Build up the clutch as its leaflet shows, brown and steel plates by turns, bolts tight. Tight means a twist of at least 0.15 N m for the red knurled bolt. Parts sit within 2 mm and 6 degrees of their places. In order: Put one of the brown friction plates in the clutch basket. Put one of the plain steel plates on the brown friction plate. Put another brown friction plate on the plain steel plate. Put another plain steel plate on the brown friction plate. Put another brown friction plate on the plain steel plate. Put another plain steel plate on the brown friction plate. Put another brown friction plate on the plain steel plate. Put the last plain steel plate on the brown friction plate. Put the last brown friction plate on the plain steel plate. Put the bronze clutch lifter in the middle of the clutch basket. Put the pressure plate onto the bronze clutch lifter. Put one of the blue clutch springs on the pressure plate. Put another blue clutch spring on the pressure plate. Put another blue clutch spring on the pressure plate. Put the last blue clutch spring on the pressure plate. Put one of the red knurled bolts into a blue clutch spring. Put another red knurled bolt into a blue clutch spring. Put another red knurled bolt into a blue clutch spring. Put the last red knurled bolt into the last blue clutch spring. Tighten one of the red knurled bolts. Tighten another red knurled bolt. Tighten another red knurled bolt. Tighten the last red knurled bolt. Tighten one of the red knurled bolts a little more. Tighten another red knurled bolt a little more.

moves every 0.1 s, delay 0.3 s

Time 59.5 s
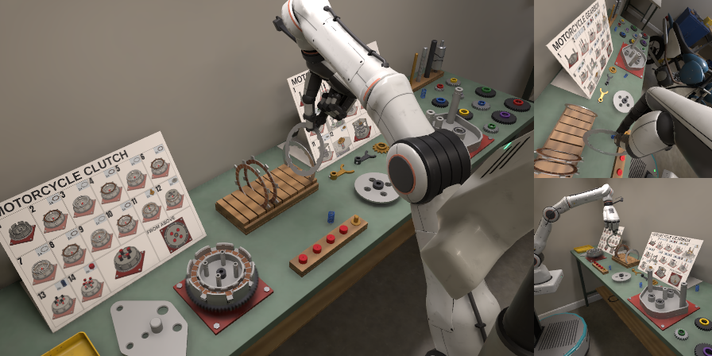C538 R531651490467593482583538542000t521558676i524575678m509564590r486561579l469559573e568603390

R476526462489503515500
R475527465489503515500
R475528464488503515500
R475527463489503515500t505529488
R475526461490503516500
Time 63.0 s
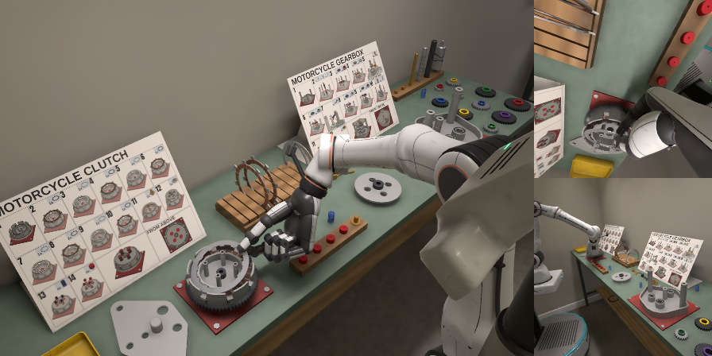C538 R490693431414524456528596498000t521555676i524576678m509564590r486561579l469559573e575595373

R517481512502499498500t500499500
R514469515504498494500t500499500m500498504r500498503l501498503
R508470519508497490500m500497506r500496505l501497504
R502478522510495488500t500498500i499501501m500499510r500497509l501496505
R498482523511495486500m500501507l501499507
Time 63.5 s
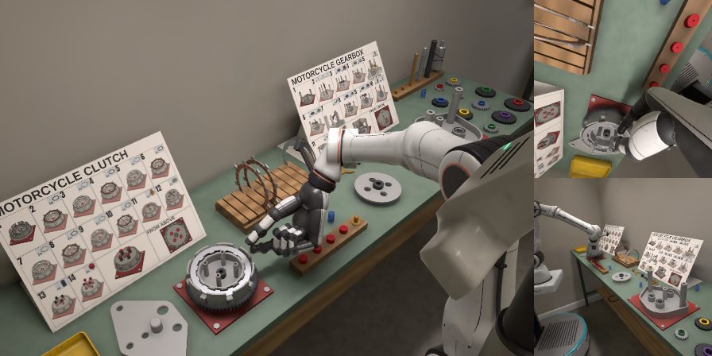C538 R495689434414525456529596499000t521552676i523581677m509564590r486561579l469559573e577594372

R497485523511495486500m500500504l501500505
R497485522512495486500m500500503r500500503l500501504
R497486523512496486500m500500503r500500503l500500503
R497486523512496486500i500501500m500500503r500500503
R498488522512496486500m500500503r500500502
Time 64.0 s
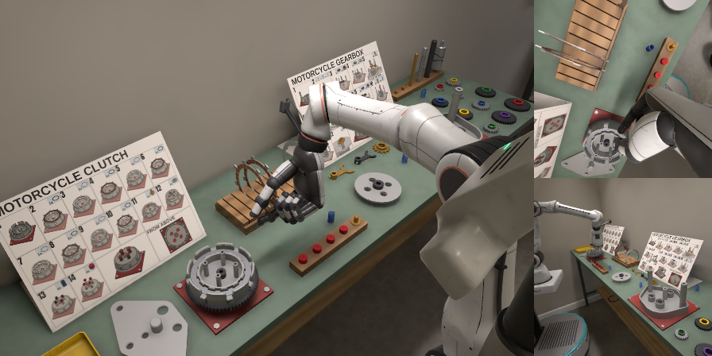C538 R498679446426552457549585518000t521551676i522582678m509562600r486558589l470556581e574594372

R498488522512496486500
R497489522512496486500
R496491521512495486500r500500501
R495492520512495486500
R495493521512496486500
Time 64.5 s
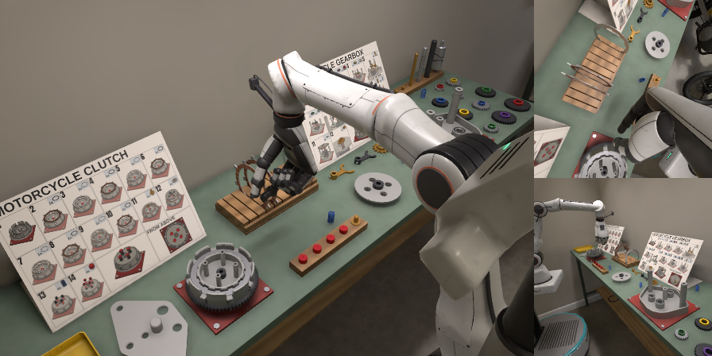C538 R498674460448578466568562539000t521551676i523583678m509561605r486557593l469556584e568597377

R495495522512496486500
R495497522512496486500
R494498522512495486500
R493499522512495486500
R493500521512496486500
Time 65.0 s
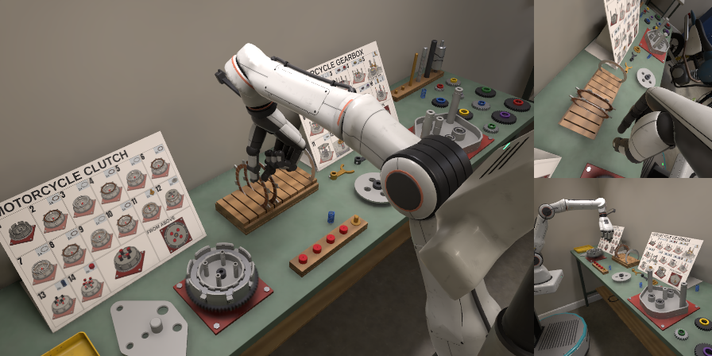C538 R498671474476596483577530557000t521551676i522583678m509561605r486557594l469556584e556603383

R493503520512496487500
R494506518511496488500
R497512511508498492500
R499517503504499497500
R501517500
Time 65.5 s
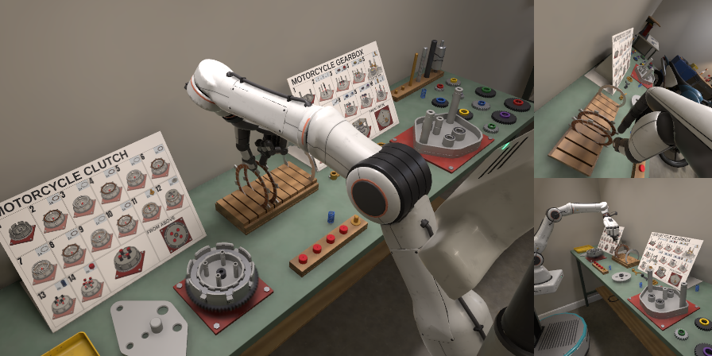C538 R496671487502600502575497566000t521551676i522583678m509561605r486557594l469556584e546610388

R502515500
R501510500
R501504499
R501501499
hold
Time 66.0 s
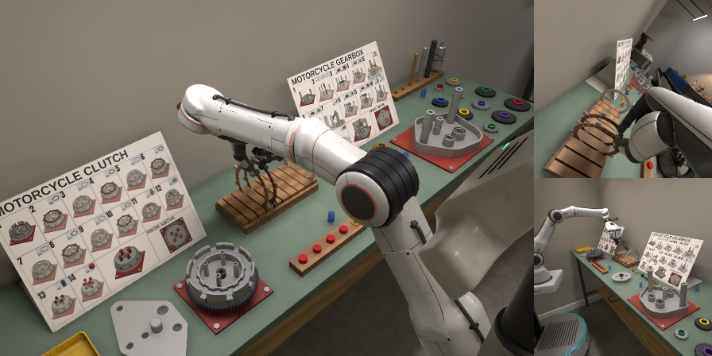C538 R496680490508599507574490567000t521551676i522583678m509561605r486557594l470556584e544611388

hold
hold
Rt500503501i501495500
hold
Rt500504500i500494500
Rt500506500i500494500
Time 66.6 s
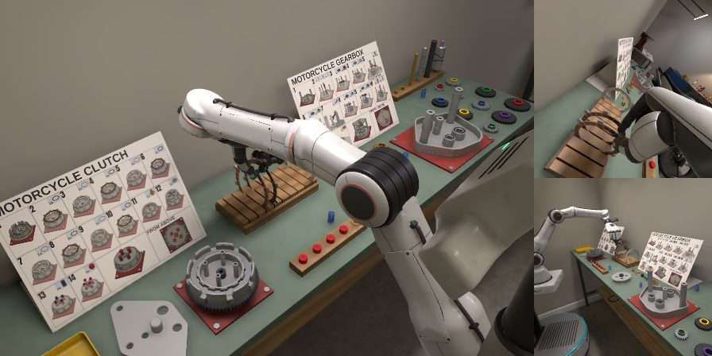C538 R495681490507599507574490567000t521551676i523583678m509561605r486557594l470556584e544611388

hold
Rt500501499
R501494500500502500500t501511495i502486494m500500498r500500498l501500499
R502486500499506501500t503524490i505475489m500500495r500500496l501500496
R502477498498510503500t504533486i506469485r500500496
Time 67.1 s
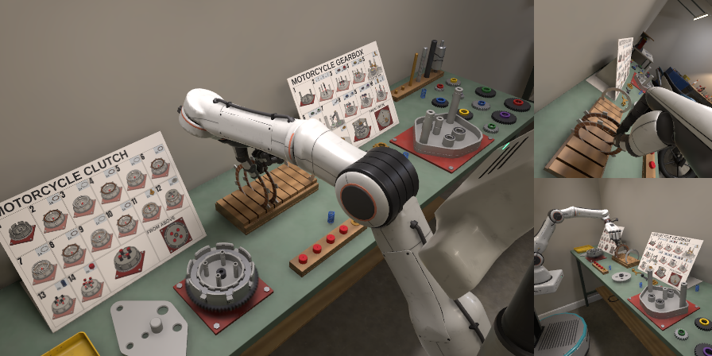C538 R495681490507599507574490567000t521555677i523576679m509561605r486557594l470556584e544611388

R503469494496513505500m500500495r500500496l501501496
R506467485493512508500m500500496r500500496l501501496
R511471474490506511500m500500496r500501496
R514475467487502513500m500500496r500501496l500501497
R516479466486501514500m500500496r500501496l500501497
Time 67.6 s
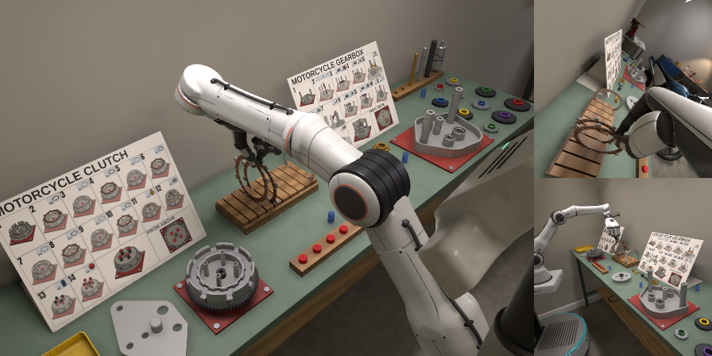C538 R496669486500600501585499552000t521557676i524574678m509562598r486557588l470557579e543613391

R515486468486500514500m500500496r499501496l500501497
R515491470486500514500m500501496r499501497l500501497
R514496472486500514500
R513500474486500513500m500502498r500502498l500501499
R510504475486500513500
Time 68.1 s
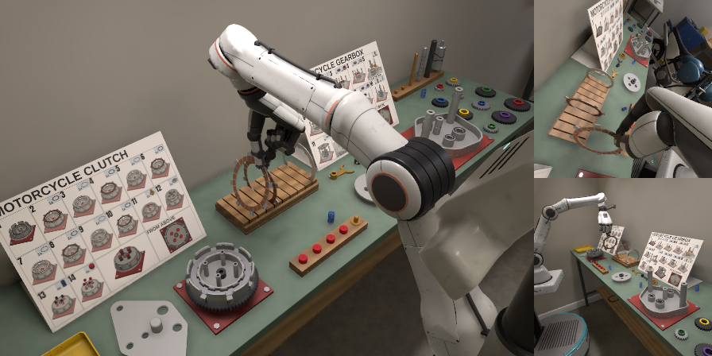C538 R501659468475594478582533547000t521557676i524574678m509562591r486559582l470558574e558602383

R506508475486501514500
R502513475487501514500
R500518477487500513500
R498522479487500513500
R496525482487500514500
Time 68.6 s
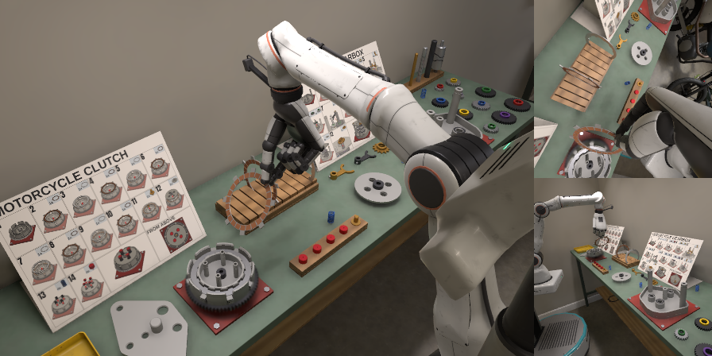C538 R503662453452576457569563534000t521557676i524574678m509564589r486560580l469559573e568597377

R494526482487501514500
R493527481487501513500
R493528480487501513500
R493528479487501514500
R494527481488501513500t506531487r499501499
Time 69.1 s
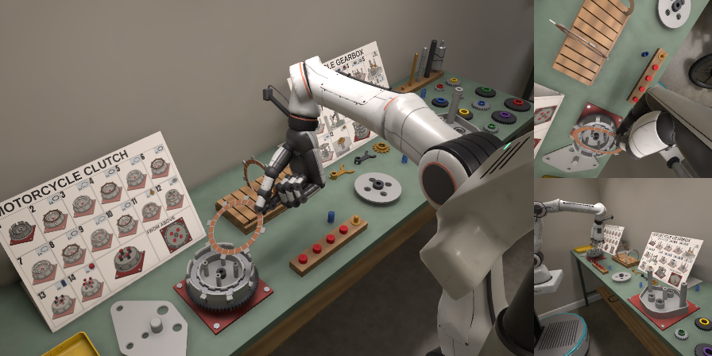C538 R499673443436552443552583517000t521557676i524574678m509564589r486560580l469559573e571597377

R494524483490501511500
R496517487492500509500
R499511491495500506500
R500506495497500503500
hold
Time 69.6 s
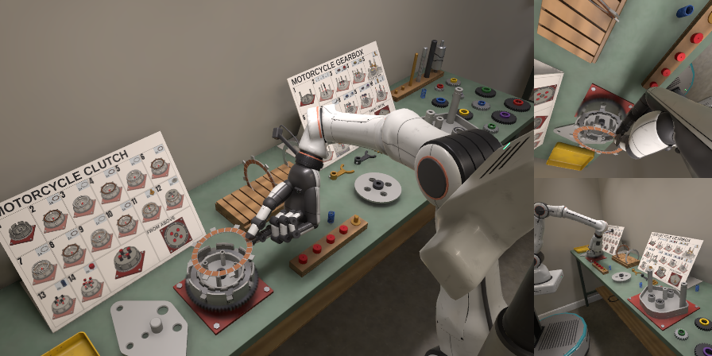C538 R494686432427520435530595496000t521557676i524574678m509564589r485561580l469560572e571599383

hold
hold
R501504499504501498500
R501510498507503498500
R501512498507503498500
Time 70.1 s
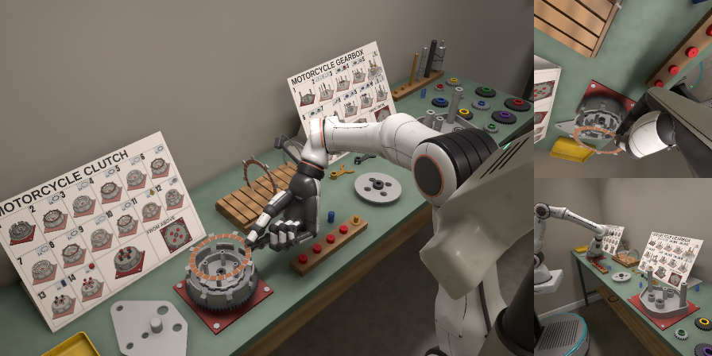C538 R494687431426516434527596493000t521557676i524574678m509564589r485561580l469560572e571599385

R503513499505502498500
R503509499503501499500
R502504499
R501501500
hold
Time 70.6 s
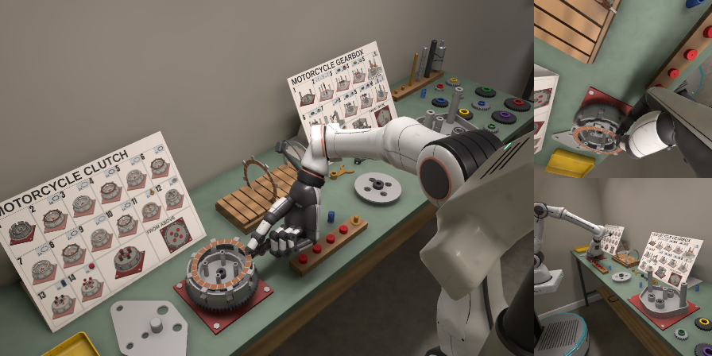C538 R494694430425524439530595501000t521557676i524574678m509564589r485561580l469560572e572598381

hold
hold
R500499499500500499500
R499499499501499498500
R499499499
hold
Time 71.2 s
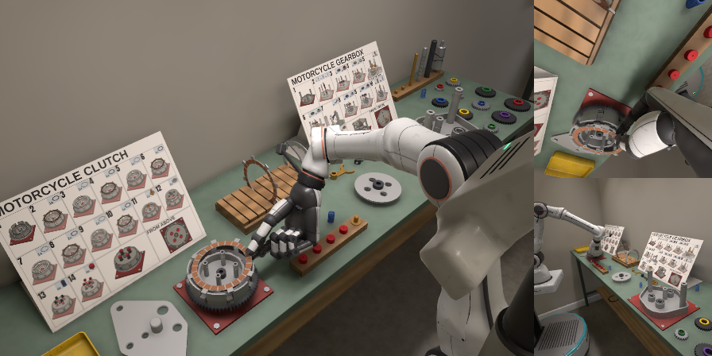C538 R494694431425525439531595502000t521557676i524574678m509564589r485561580l469560572e572598381

hold
R500500499t505523491i504477490
R500501499t502508497i501492497
Rt500499500i500501500
R500499499t500499500i500501500
R500498499t500499500i500501500
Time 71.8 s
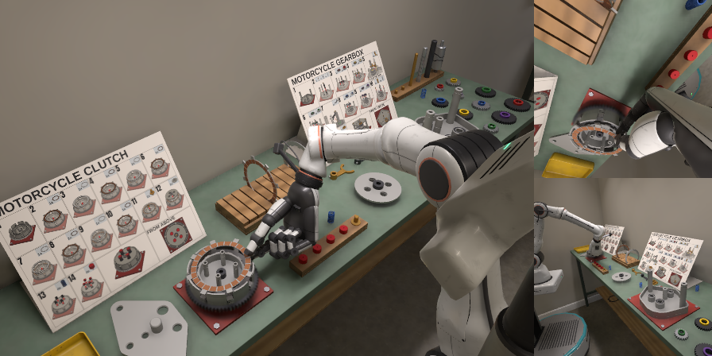C538 R493695430426527438532595503000t521557676i524574678m509564589r485561580l469560572e571598381

R502497500t500498500i500502500
R510497503t500495500i499506500m500499502r500499502l500499502
R519494507i499507499m500501505r501496505l500500504
R523482512501500499500t500498500i499504500m500498509r500497509l501497507
R521472518504499496500m500499505r500499506l502496506
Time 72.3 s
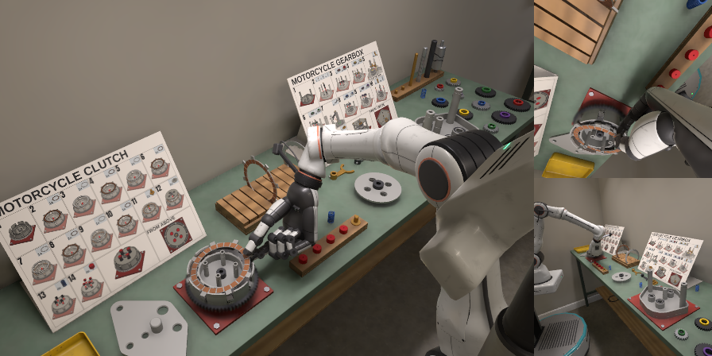C538 R494694431426527438532595503000t521553676i523577678m509564589r485561580l469560573e572598381

R516474527508498492500m500497507r500500503l501498506
R513481535511497489500m500498506r500500503l501499504
R512485538513497487500r500500503
R512485537514497487500m499501503r500500503l500500502
R511485537514497487500r500500503l500500501
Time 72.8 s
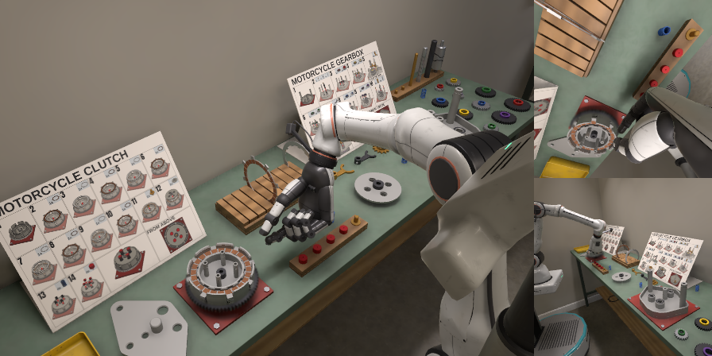C538 R504685441429538441540591511000t521550676i522583678m509561600r486557589l470556582e574597380

R511486536513497487500m500501502
R512486537514497487500
R512486537514497487500
R512487537514498487500
R510489539514498487500
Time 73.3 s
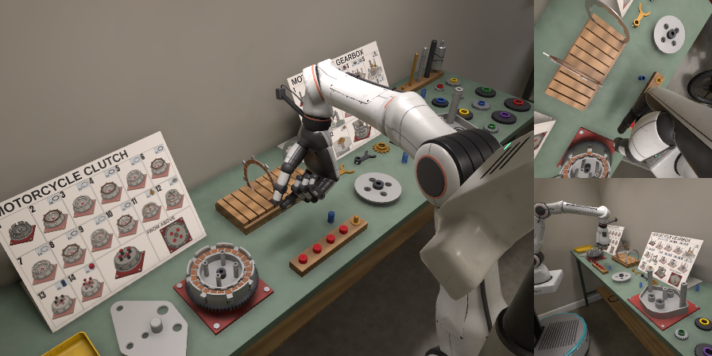C538 R512679463446568450559573534000t521550676i522583678m509562605r486557593l470555584e570600385

R508491539514497487500
R507493540514497487500
R506495542515497487500
R505497544515497487500
R503499544515498487500
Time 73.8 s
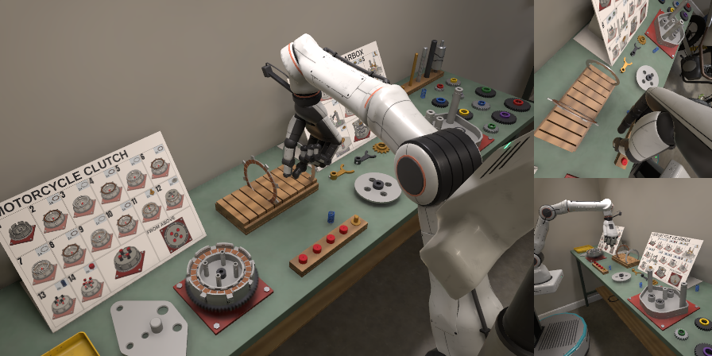C538 R519675483465587465571549551000t521550676i522583678m509562605r486557593l470555584e565604390

R501500544515498487500
R500500541515497487500
R501500540515497487500
R501504534513498489500
R501510527510498492500
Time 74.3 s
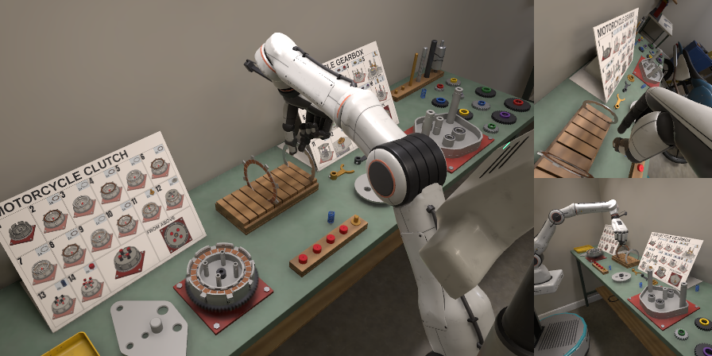C538 R523674508489599488576516563000t521550676i522583678m509562605r486557593l470555584e557612400

R502515515507499495500
R502517504
R501517500
R500514500
R501508499
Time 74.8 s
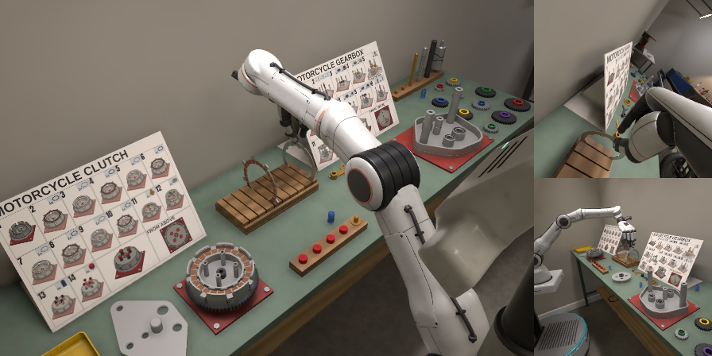C538 R525679525508599506574490566000t521550676i522583678m509562605r486557593l470555584e551620406

hold
hold
R501499499
R501500499
hold
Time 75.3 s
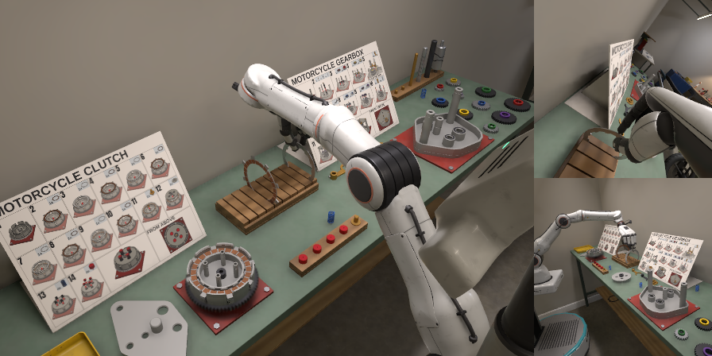C538 R525684525508599507574489566000t521550676i522583678m509562605r486557593l470555584e552619405

Rt500502500i500497500
Rt501504500i501494500
Ri501494500
Rt500504501i501494500
hold
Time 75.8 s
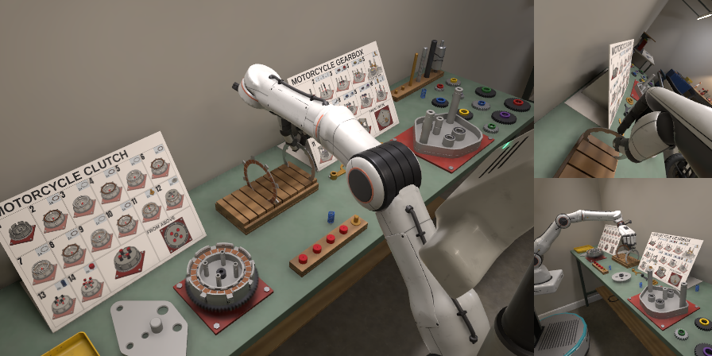C538 R525684525508599507574489566000t521552676i523580679m509562605r486557593l470555584e552619405

Rt500505500
R501498499t500507497i501492497m500500499
R501491500499504501500t502518493i504479492m500500496r500501497l501501497
R501482500499508503500t503529487i506469486m500499495r500500496l501501496
R503474499498511504500t503531486i505468485m500500495r500500496
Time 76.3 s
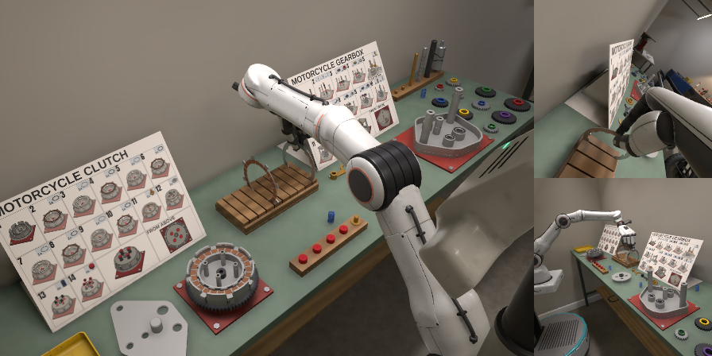C538 R525684525508599507574489566000t521556677i523575679m509562605r486557593l470555584e552619405

R504468496497512504500i505468485m500500495r500500496l501501496
R508465487496510506500t504530487m500500496r500500496
R514463475494506508500t505530487m500500496r500501496l501501497
R520464465492503511500m500500496r500501496l500501497
R523470459490502513500m500500496r500501496l500501497
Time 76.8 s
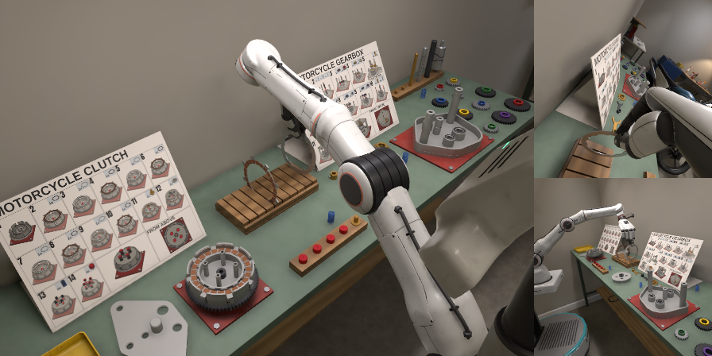C538 R525672524503600503585496553000t520558676i524573678m509562598r486557587l470557579e549626410

R522479456489502514500m500500496r499501496l500501497
R516488454489502514500
R507497454489503515500m500502498r499502498l500501498
R498504456488503515500
R488512458488503515500
